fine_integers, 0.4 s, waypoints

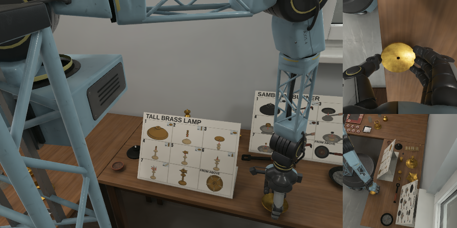R 412 -515 36, 4 0 -100, 99 -10 4, 85, tips 0 -58 176, 30 41 178, 0 50 178, -30 40 178. Camera -279 -336 805, 83 23 -50, 22 -97 -7
41237,-51545,3601,23108,20808,495,8476,0,-5840,17566,3035,4065,17807,0,4967,17792,-3034,4026,17828

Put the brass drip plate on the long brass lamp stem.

51735,-52666,14948,22976,20683,548,7026,0,-4194,17483,3034,3099,17578,0,3994,17690,-3034,2979,17674
